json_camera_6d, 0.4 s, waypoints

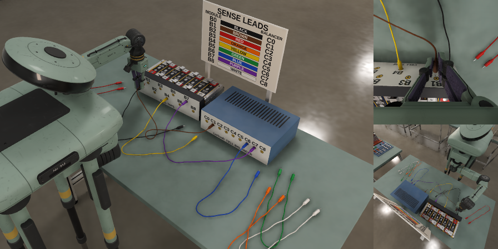R -223 -191 1762, 0 75 66, -81 -38 44, 10. Base. Camera 1138, 0 -75 -67
{"arm": {"position": [-0.223, -0.191, 1.762], "rotation": [-0.584, 0.539, -0.607, -0.812, -0.384, 0.440], "gripper": 0.010}, "base": [0.000, 0.000, 0.000]}

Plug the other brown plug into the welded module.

{"arm": {"position": [-0.222, -0.188, 1.775], "rotation": [-0.585, 0.544, -0.601, -0.811, -0.388, 0.438], "gripper": 0.000}, "base": [0.000, 0.000, 0.000]}
